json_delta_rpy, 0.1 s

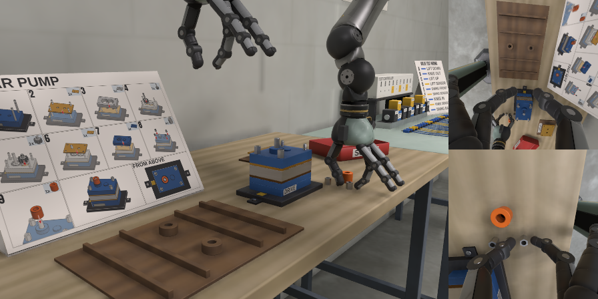R 339 -114 20, 0 0 -100, -100 0 0, 24, tips 0 -22 145, 23 103 129, 0 20 147, -23 102 129. L 426 254 292, 0 0 -100, 100 0 0, 26, tips 0 26 145, 23 -102 129, 0 -18 146, -23 -102 129. Base. Camera -32 737 287, 65 -73 -21, -75 -66 -1

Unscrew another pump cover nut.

{"left": {"position": {"x": 0.1, "y": -2.7, "z": -0.5}, "rotation": {"roll": 0.0, "pitch": 0.0, "yaw": -2.0}, "grip": 0.18, "thumb": {"thumb_x": 0.0, "thumb_y": 0.6, "thumb_z": 1.4}, "index": {"index_x": 0.0, "index_y": -1.9, "index_z": -0.9}, "middle": {"middle_x": 0.0, "middle_y": -6.5, "middle_z": 2.4}, "ring": {"ring_x": 0.0, "ring_y": -1.5, "ring_z": -1.6}}}
